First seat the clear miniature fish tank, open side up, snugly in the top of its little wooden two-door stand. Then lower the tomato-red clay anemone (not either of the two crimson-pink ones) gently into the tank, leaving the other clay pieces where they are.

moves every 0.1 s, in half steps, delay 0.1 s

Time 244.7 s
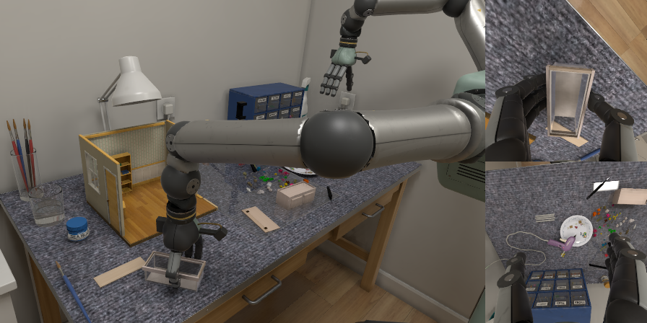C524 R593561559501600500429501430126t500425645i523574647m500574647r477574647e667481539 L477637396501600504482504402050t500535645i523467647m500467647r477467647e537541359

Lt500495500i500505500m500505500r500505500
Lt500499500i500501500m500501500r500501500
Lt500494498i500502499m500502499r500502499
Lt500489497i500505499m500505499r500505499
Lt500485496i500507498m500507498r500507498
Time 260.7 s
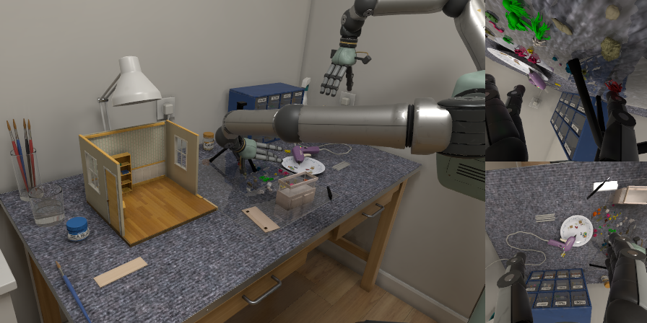C524 R593561559501600500429501430126t500425645i523574647m500574647r477574647e668481539 L522632547547559566412532534126t500576645i523397629m500426647r477397629e535562442

L488498442500476500500
L487498436500472498500
L485498429500468498500
L488496426500468500500
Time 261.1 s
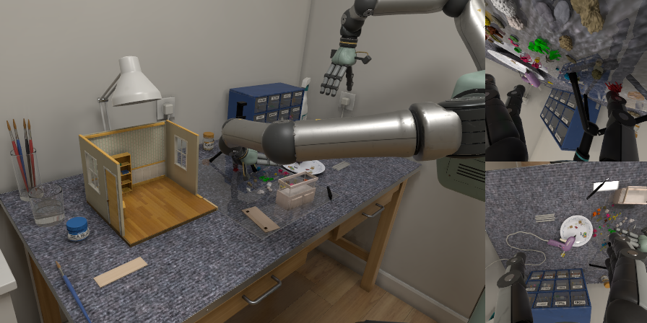C524 R593561559501600500429501430126t500425645i523574647m500574647r477574647e668481539 L519632535534558574407533517126t500576645i523397629m500426647r477397629e528567415

L492496422500476500500t500499500
L498496425502486500500
L499498431
L498498439500498498500
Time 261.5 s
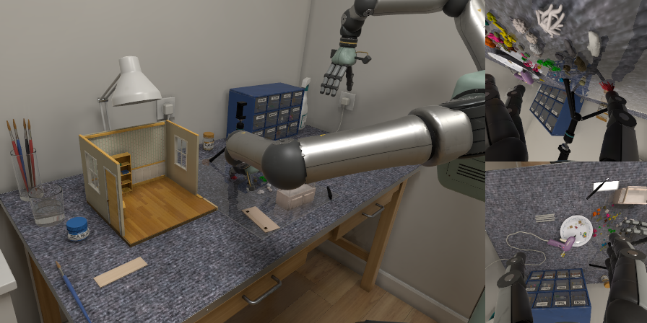C524 R593561559501600500429501430126t500425645i523574647m500574647r477574647e667481539 L517632517523558578405532504126t500575645i523397629m500426647r477397629e528567394

L500498456t500501500
L502498474
L503498490
L503498496
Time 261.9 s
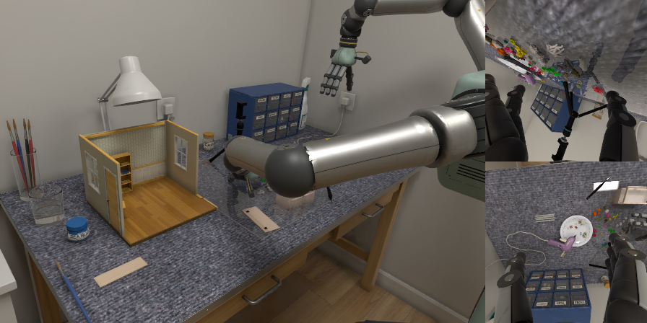C524 R593561559501600500429501430126t500425645i523574647m500574647r477574647e667481539 L517632512524558578406533504126t500576645i523397629m500426647r477397629e529566388

hold
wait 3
L502498502
hold
L502498502
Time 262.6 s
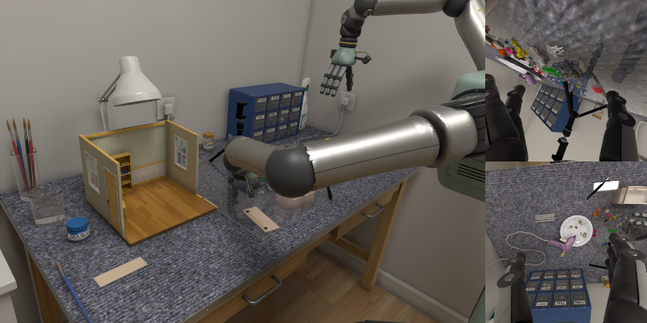C524 R593561559501600500429501430126t500425645i523574647m500574647r477574647e667481539 L517632512524558578406533504126t500576645i523397629m500426647r477397629e529566388

hold
hold
hold
L503494506500500502500
L506490515
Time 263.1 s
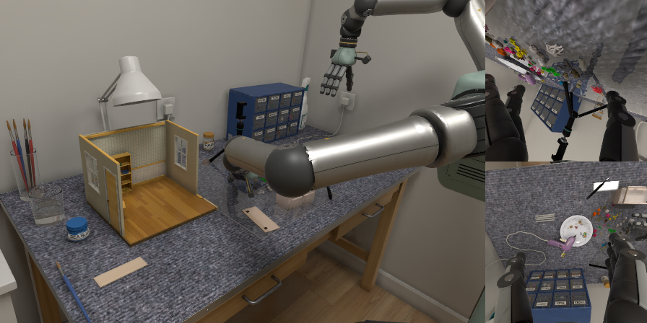C524 R593561559501600500429501430126t500425645i523574647m500574647r477574647e667481539 L517632512524558578406533504126t500576645i523397629m500426647r477397629e529566389

L510490528
L511490540
L510492544
L508496544
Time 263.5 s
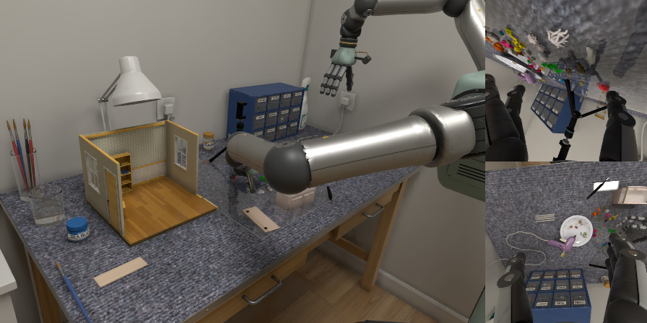C524 R593561559501600500429501430126t500425645i523574647m500574647r477574647e667481539 L518630519524558578406533504126t500576645i523397629m500426647r477397629e528567395

L508498533
L507498521
L505498509
hold
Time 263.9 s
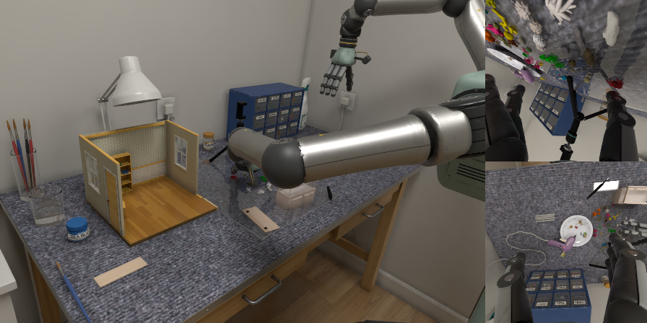C524 R593561559501600500429501430126t500425645i523574647m500574647r477574647e667481539 L519630526524558578406533504126t500576645i523397629m500426647r477397629e528568400

hold
hold
L502500500
L502504500
L502508500
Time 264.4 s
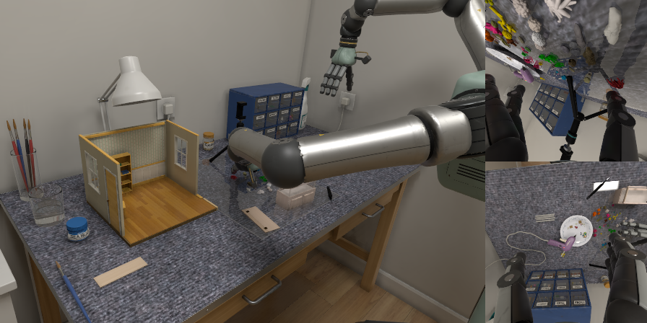C524 R593561559501600500429501430126t500425645i523574647m500574647r477574647e667481539 L519631526523558578406532504126t500576645i523397629m500426647r477397629e528568400

L504510499
L504508499
L502508500
L502512500500500500500
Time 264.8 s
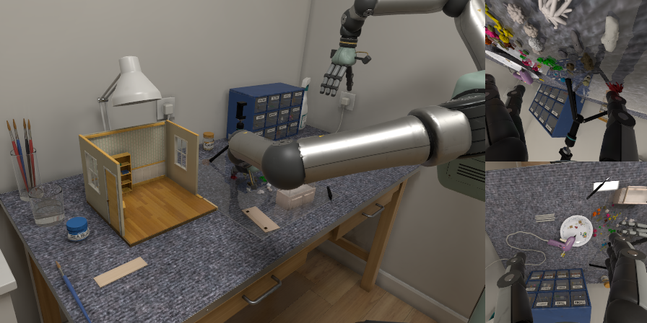C524 R593561559501600500429501430126t500425645i523574647m500574647r477574647e667481539 L519632526523558578405532504126t500576645i523397629m500426647r477397629e528569400

L502498498
L504496499
hold
hold
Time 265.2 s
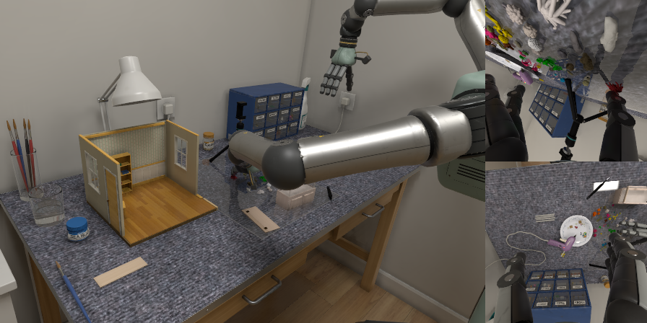C524 R593561559501600500429501430126t500425645i523574647m500574647r477574647e667481539 L519632526523558578405532504126t500576645i523397629m500426647r477397629e528569400

hold
L502498498
L503498496
L501498490
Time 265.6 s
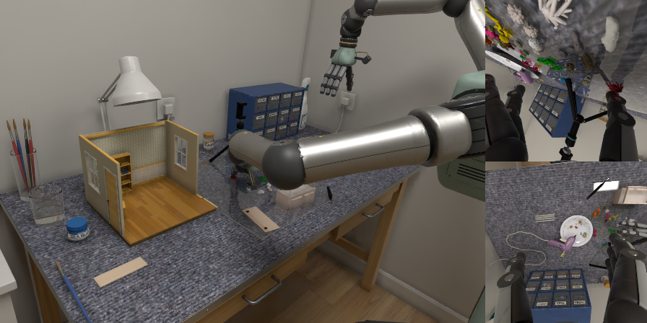C524 R593561559501600500429501430126t500425645i523574647m500574647r477574647e667481539 L519632525523558578405532504126t500576645i523397629m500426647r477397629e528569400

L498498482
L494498471
L493498461
L492498455
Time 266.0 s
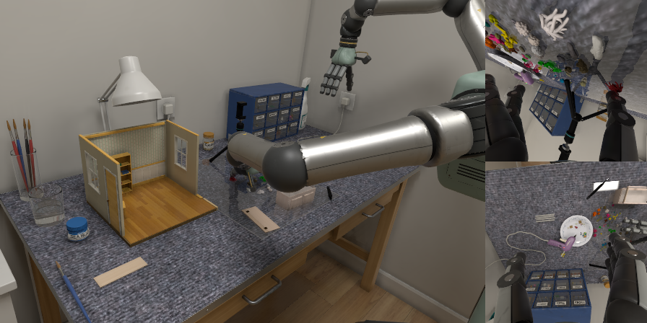C524 R593561559501600500429501430126t500425645i523574647m500574647r477574647e667481539 L518632519523558578405532504126t500576645i523397629m500426647r477397629e528568395

L492500453
L494500455
L495498463
L498498473
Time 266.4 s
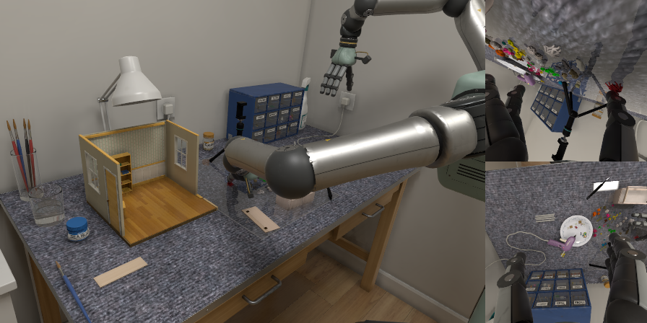C524 R593561559501600500429501430126t500425645i523574647m500574647r477574647e667481539 L516632509523558578405532504126t500576645i523397629m500426647r477397629e529566387

L498498484
hold
hold
hold
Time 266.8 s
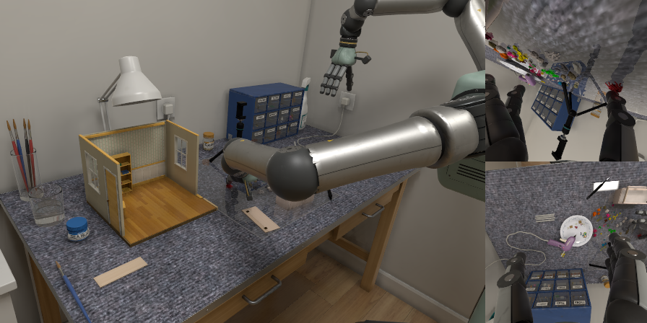C524 R593561559501600500429501430126t500425645i523574647m500574647r477574647e667481539 L515632508523558578405532504126t500576645i523397629m500426647r477397629e529566385

L502488500t500497500m500503500
L502480500t500494500m500507500
L498478500495508505500t500491500m500509500
L494484501490516511500t500490499m500510499
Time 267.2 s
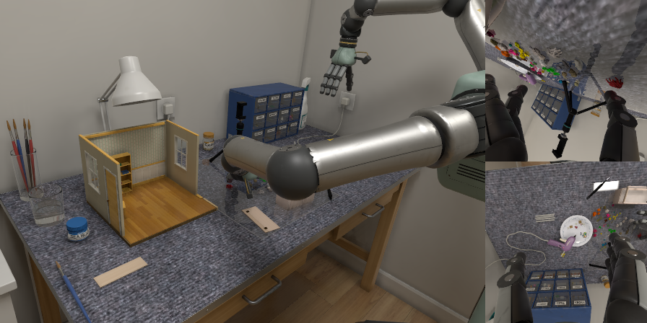C524 R593561559501600500429501430126t500425645i523574647m500574647r477574647e667481539 L515629508524560577405531506119t500570645i523397629m500433647r477397629e529564385

L487492504483526518500t500490499m500510499
L485500506477534523500t500492500m500510500
L481500507472538525500t500493500m500510500
L481502505472540526500t500494500m500511500
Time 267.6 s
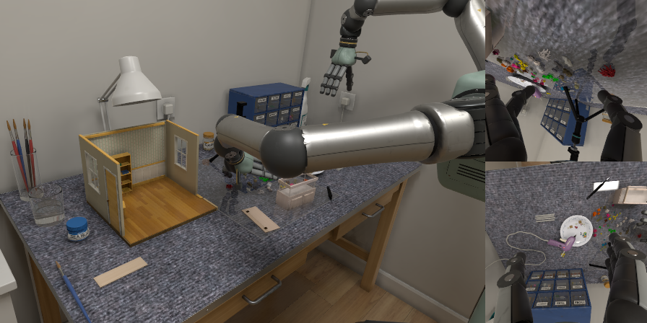C524 R593561559501600500429501430126t500425645i523574647m500574647r477574647e667481539 L511630509531577557406517528095t500559645i523397629m500447647r477397629e526558401

L481502504472542528500t500493500m500511500
L481502504470542530500t500493500m500511495
L481500506470542528500t500492500m500511491
L481502505470542528500t500491500m500511487
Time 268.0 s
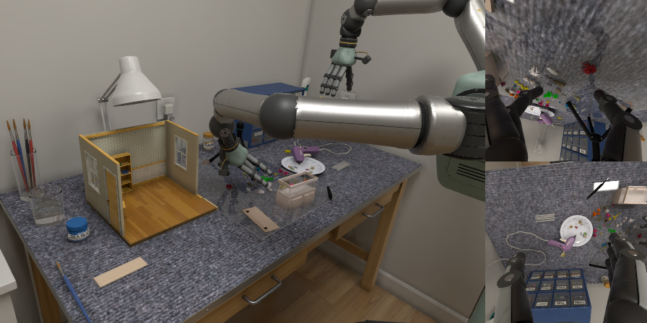C524 R593561559501600500429501430126t500425645i523574647m500574647r477574647e667481539 L506631509527592529417507555072t500552645i523397629m500462641r477397629e527547424

L483504506470542530500t500491497m500510488
L483504504472540528500t500491494m500510492
L485504504474538527500t500491491m500503496
L488504502476534525500t500491489m500503499
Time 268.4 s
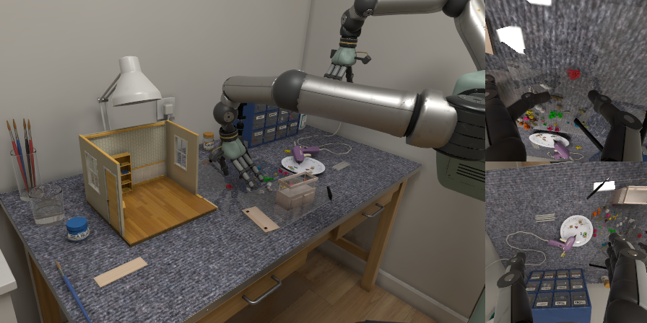C524 R593561559501600500429501430126t500425645i523574647m500574647r477574647e667481539 L502632509515599506432505574053t500542641i523397629m500471631r477397629e537541448

L490506501481526520500t500491488m500504500
L490506501486518514500t500490492e543510556
L494510499493510507500t500492496e527514538
L496508497t500502504i500501501m500504499r500501501
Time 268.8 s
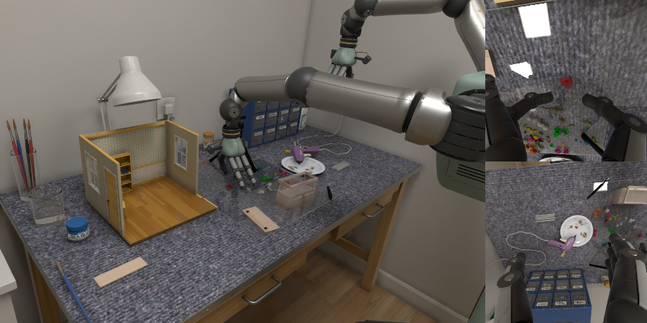C524 R594561559501600500429501430126t500425645i523574647m500574647r477574647e668481539 L499634510504600494444507582037t500530629i523397629m500475631r477397629e544542459

L499508496t500496501i500505504m500514494r500504504
Lt500503500i500501500m500499500r500500499
L505500497t500499497i500499499m500496501r500499499
L505500497t500498498
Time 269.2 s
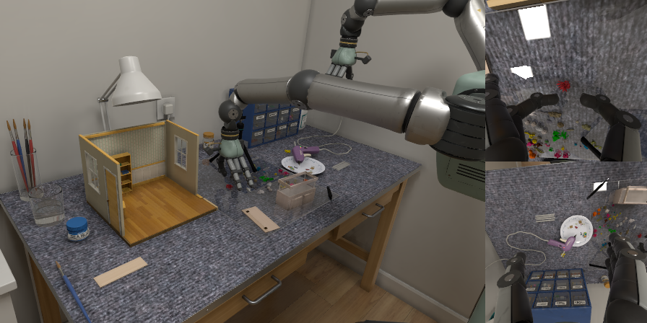C524 R593561559501600500429501430126t500425645i523574647m500574647r477574647e668481539 L498635510504600494444507582034t500530630i523399630m500478629r477399630e545543460

Lt500496499
Lt500497500
hold
hold
hold
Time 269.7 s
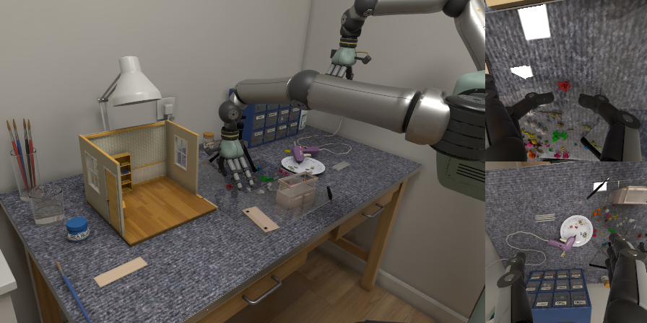C524 R593561559501600500429501430126t500425645i523574647m500574647r477574647e668481539 L498635510504600494443507582034t500527629i523397629m500475630r477397629e545544460

L505498495
L507498493
L505496493
hold
hold
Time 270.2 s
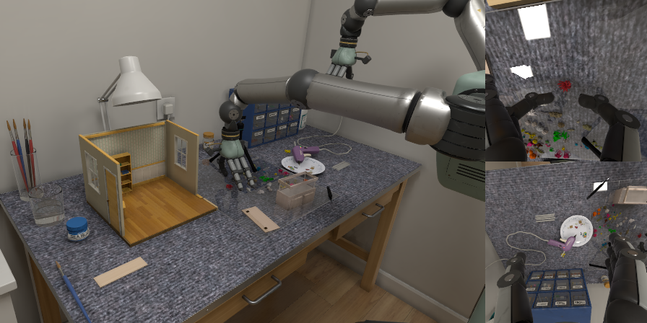C524 R593561559501600500429501430126t500425645i523574647m500574647r477574647e668481539 L498635509504600494444507582034t500527629i523397629m500475630r477397629e544543459

hold
L507504491
L510512489
L508520489
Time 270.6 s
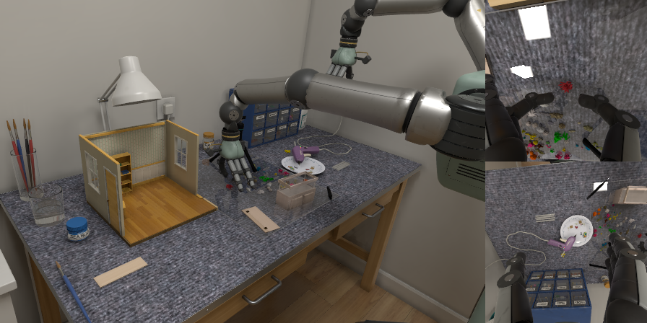C524 R593561559501600500429501430126t500425645i523574647m500574647r477574647e668481539 L499636508504600494443507582034t500527629i523397629m500475630r477397629e543543457

L507526491
L505524495
L505516497
L505508497
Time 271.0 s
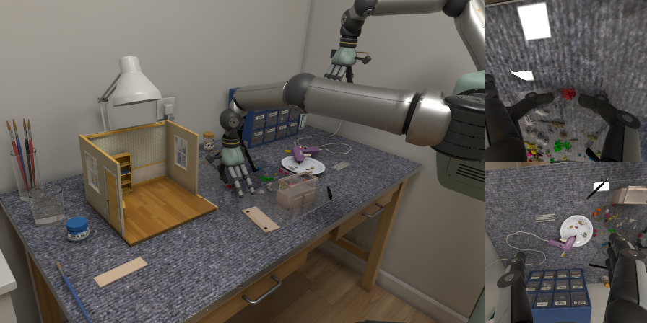C524 R593561559501600500429501430126t500425645i523574647m500574647r477574647e668481539 L499642508504600494444507582034t500527629i523397629m500475630r477397629e542546457

hold
hold
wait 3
L502498498
hold
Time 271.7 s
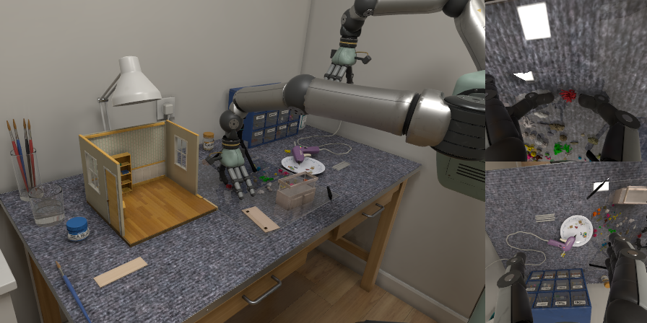C524 R593561559501600500429501430126t500425645i523574647m500574647r477574647e668481539 L499642508504600494443507582034t500527629i523397629m500475630r477397629e543546457

hold
L503498496500500502500
hold
hold
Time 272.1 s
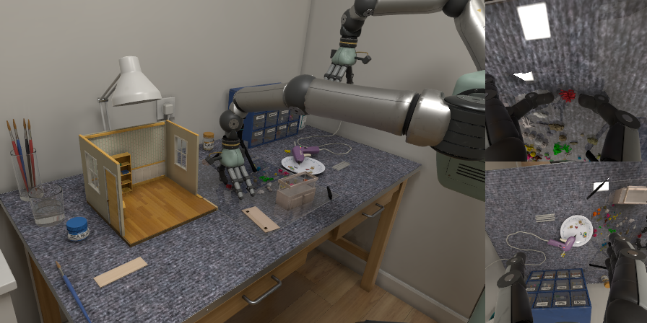C524 R593561559501600500429501430126t500425645i523574647m500574647r477574647e668481539 L499642508504600494443507582034t500527629i523397629m500475630r477397629e543546457

L505500497
L505504497
L505506497
L504506499
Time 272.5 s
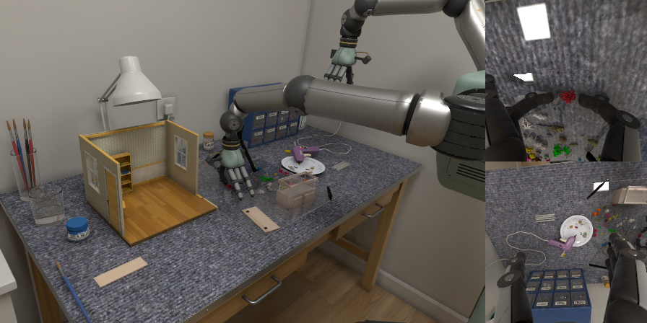C524 R593561559501600500429501430126t500425645i523574647m500574647r477574647e668481539 L499643508503600494443507582034t500527629i523397629m500475630r477397629e543547457

L505496497
hold
hold
hold
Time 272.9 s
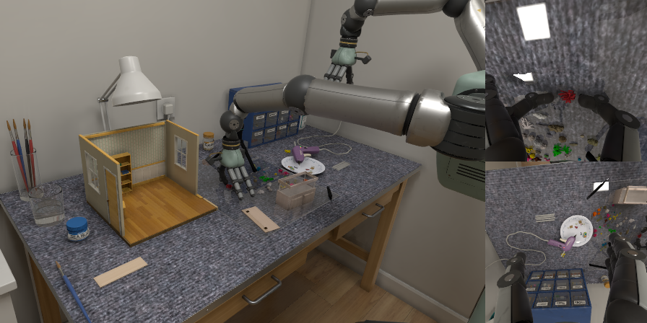C524 R593561559501600500429501430126t500425645i523574647m500574647r477574647e667481539 L499643508504600494443507582034t500527629i523397629m500475630r477397629e543546457

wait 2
L503500496t500497500m500503500
L501502496t500496500m500504500
L501502496t500496500m500505500
Lt500497500m500504500
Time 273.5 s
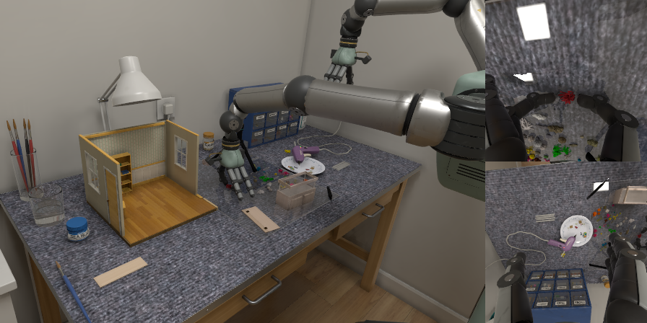C524 R594561559501600500429501430126t500425645i523574647m500574647r477574647e668481539 L498643508503600494443507582028t500524629i523397629m500478630r477397629e543547457

Lt500497500m500504500
Lm500504500
Lt500497500m500504500
Lt500497501m500504501
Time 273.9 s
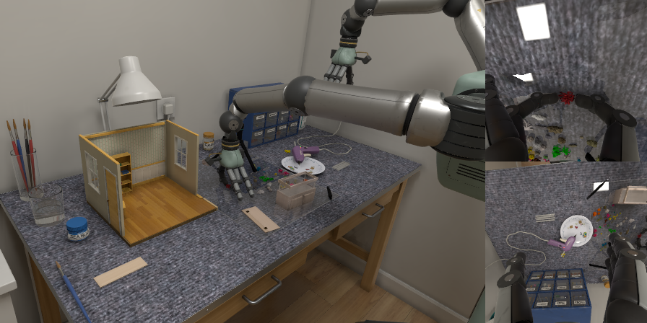C524 R593561559501600500429501430126t500425645i523574647m500574647r477574647e668481539 L498643508503600494443507582020t500521628i523397629m500483630r477397629e543547457

Lt500497501m500504501
Lt500501500m500501500
L505502495t500499498i500504503m500504497r500504503
Lt500498498i500506505m500505497r500506505
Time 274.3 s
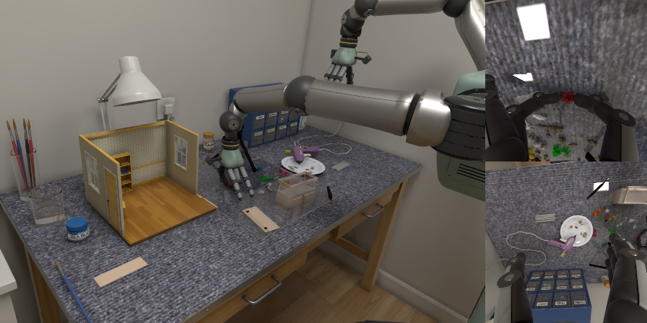C524 R594561559501600500429501430126t500425645i523574647m500574647r477574647e667481539 L498643508503600494443507582019t500521629i523398629m500484630r477398630e543547457

Lt500496499i500506505m500505498r500506505
Li500506505r500506505
Li500506505r500506505
Li500507505r500507505
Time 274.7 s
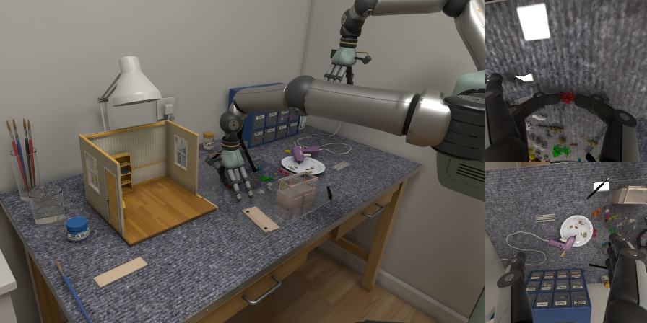C524 R594561559501600500429501430126t500425645i523574647m500574647r477574647e667481539 L498643508503600494443507582018t500521629i523406636m500485630r477406636e543547457

Li500507504r500507504
Li500506504r500505503
L505500497i500506504r500505503
L505494497i500507504r500507504
L503488496i500504502r500506503
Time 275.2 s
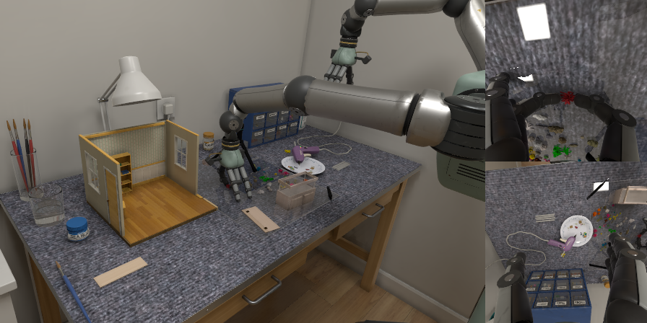C524 R593561559501600500429501430126t500425645i523574647m500574647r477574647e667481539 L499643508504600494443507582018t500520629i523412640m500485630r477412640e543547457

L502476498
L502464498t500496498i500502501m500505498r500502501
L505444497
L507428495500502500500
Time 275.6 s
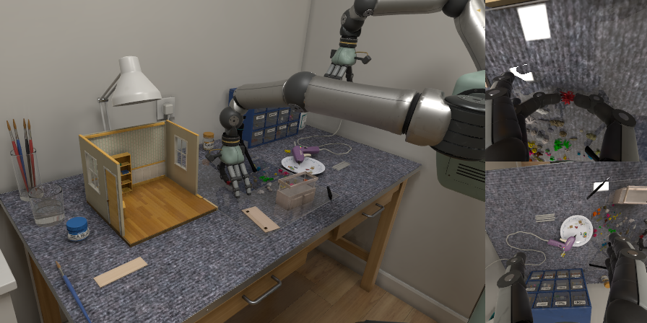C524 R593561559501600500429501430126t500425645i523574647m500574647r477574647e668481539 L499635508504600494443507582017t500520629i523417642m500485630r477417643e542541456

L513420492500508500500
L526422489500518500500
L542440486500532500500
L555460481500542498500
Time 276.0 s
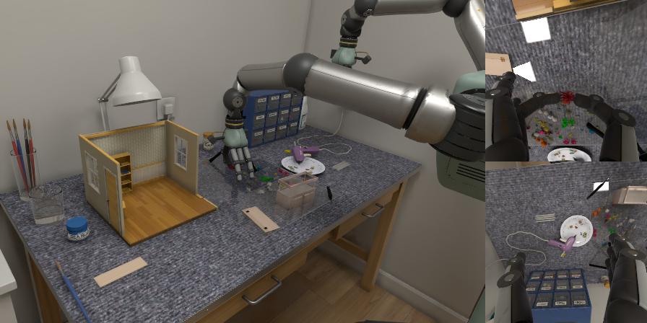C524 R593561559501600500429501430126t500425645i523574647m500574647r477574647e668481539 L504619506502600494456506589017t500520629i523417643m500485630r477418643e538528448

L562476478500546498500
L561484480500546500500
L561486482498546500500
L561486482500546500500
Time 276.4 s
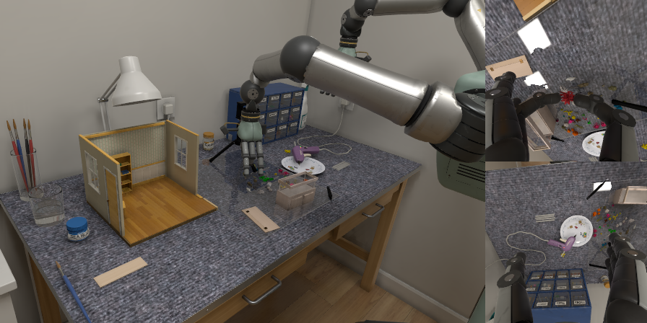C524 R593561559501600500429501430126t500425645i523574647m500574647r477574647e667481539 L515616502500600494485506599017t500520629i523417643m500485630r477418643e535521439

L561488480500546498500
L561488480500546498500
L559490480500546500500
L561494482500546500500
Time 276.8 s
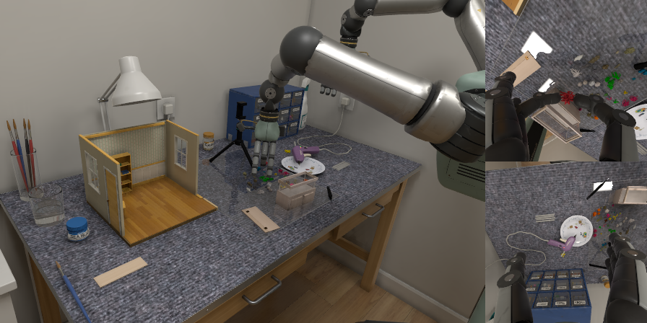C524 R593561559501600500429501430126t500425645i523574647m500574647r477574647e667481539 L528614499498600494521506598017t500520629i523417643m500485630r477418643e534517433

L561500482498546498500
L561502480498548498500e505486497
L561504480500546500500e504486499
L559504482500544500500e504490501
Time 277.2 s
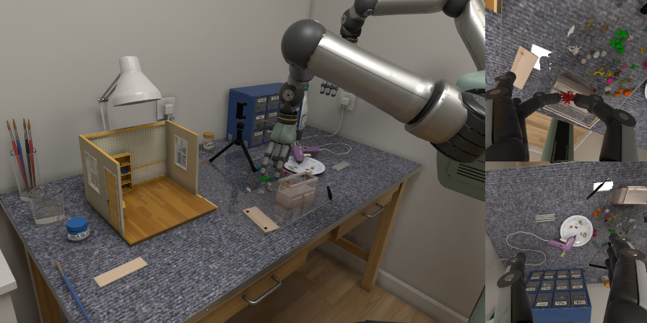C524 R593561559501600500429501430126t500425645i523574647m500574647r477574647e667481539 L541614495496600494554507584017t500520629i523417643m500485630r477418643e535514431

L553506483500540498500
L544506486500534498500
L530502490500522500500
L517500494500512500500
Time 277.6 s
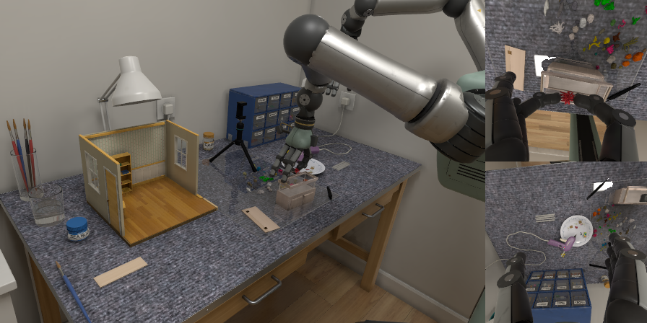C524 R593561559501600500429501430126t500425645i523574647m500574647r477574647e667481539 L552615492495600496575507566017t500520629i523417643m500485630r477418643e535513431

L510500497
L504498499500502500500
L502498498
hold
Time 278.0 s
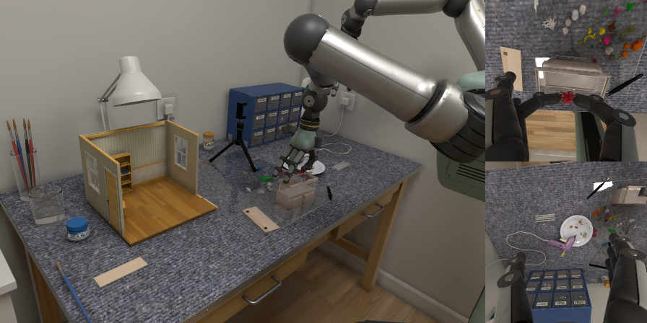C524 R593561559501600500429501430126t500425645i523574647m500574647r477574647e667481539 L553615491495600496578507562017t500520629i523417643m500485630r477418643e535512431

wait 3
L500500500
hold
hold
L502498500
hold
L502500498
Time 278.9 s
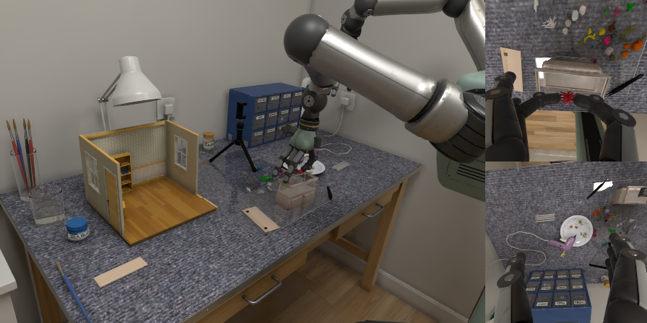C524 R593561559501600500429501430126t500425645i523574647m500574647r477574647e667481539 L553616492495600496578507563017t500520629i523417643m500485630r477418643e535513432

L500508498
L500516500
L500526500
L500534500
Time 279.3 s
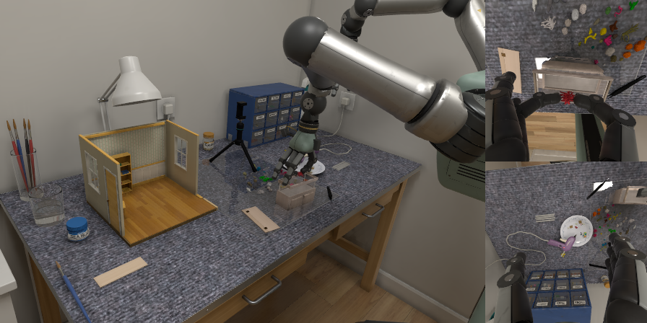C524 R593561559501600500429501430126t500425645i523574647m500574647r477574647e667481539 L553619492495600496578507563017t500520629i523417643m500485630r477418643e535515433

L500536498
L502534498
L502524498
L502518498
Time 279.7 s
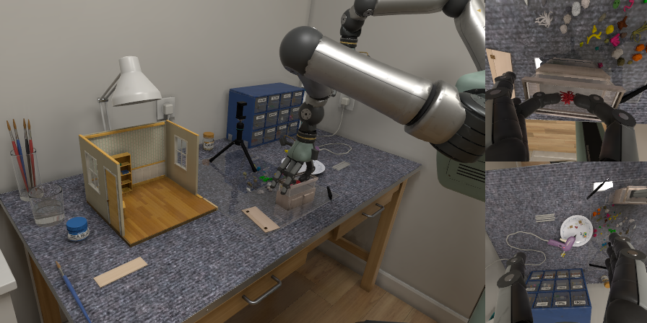C524 R593561559501600500429501430126t500425645i523574647m500574647r477574647e667481539 L553627492495600495578507563017t500520629i523417643m500485630r477418643e534519435

L502512500
L502510500
hold
hold
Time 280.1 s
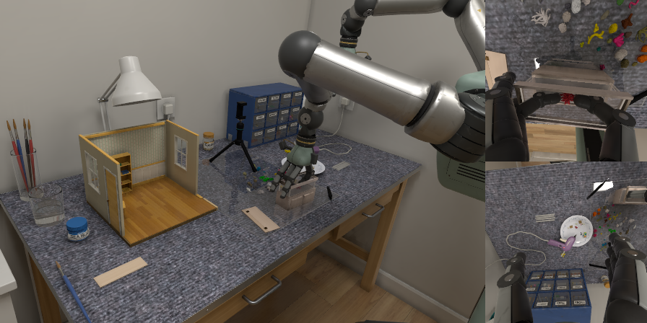C524 R593561559501600500429501430126t500425645i523574647m500574647r477574647e667481539 L553629492495600495578507563017t500520629i523417643m500485630r477418643e534521435

hold
Lt500498499m500502500
L501498496500502500500t500499500m500501500
Lt500501500m500499500
hold
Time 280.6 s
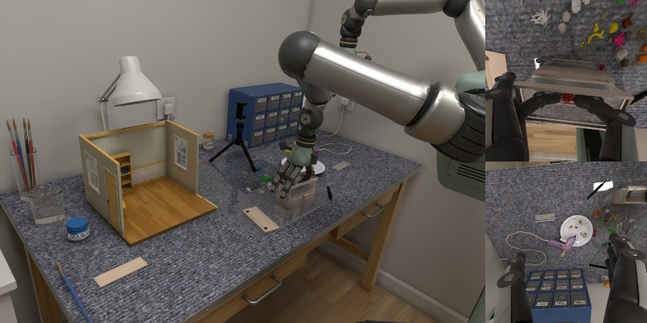C524 R593561559501600500429501430126t500425645i523574647m500574647r477574647e667481539 L553629491495600496578507562018t500520629i523417643m500485631r477418643e534521435

L502496500t500502500m500498500
Lt500502500m500498500
L502496498i500494497m500496500r500494497
L502494498i500488492r500488493
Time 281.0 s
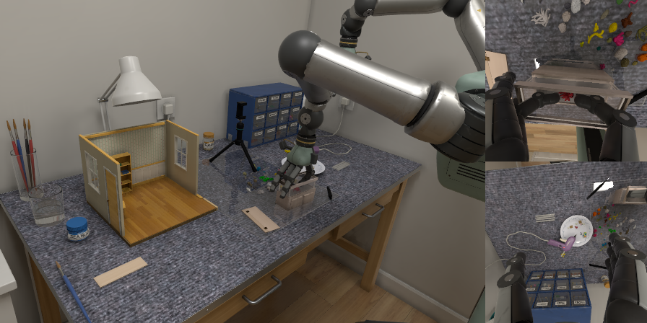C524 R593561559501600500429501430126t500425645i523574647m500574647r477574647e667481539 L553629492495600496578507562021t500522629i523417643m500483631r477418643e534521435

L500488498i500487491r500487491
L500480498i500489492r500489492
L502466498t500499500i500492494r500491493
L502452498i500494496
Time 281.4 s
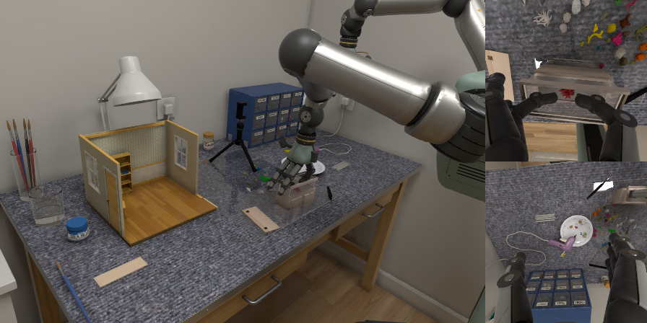C524 R593561559501600500429501430126t500425645i523574647m500574647r477574647e667481539 L553624491495600496578507562024t500522629i523402633m500480631r477402633e534518434

L502434500i500496497r500496496e510458487
L500416498i500497498r500497498
L502412498
L502420498e520450485
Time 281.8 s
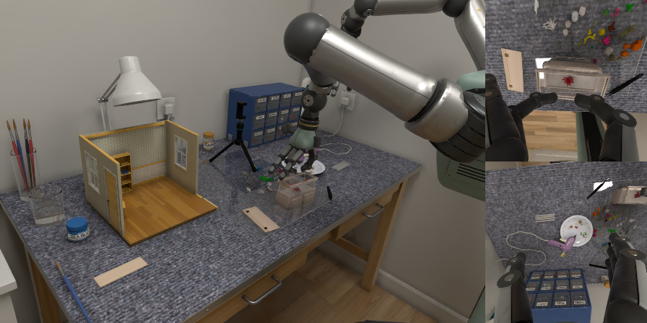C524 R593561559501600500429501430126t500425645i523574647m500574647r477574647e667481540 L553610491495600496578507562023t500521629i523398629m500480631r477398629e536508429

L502444498e521454491
L502464500i500499499e516468498
L502484500e508486501
L500494500
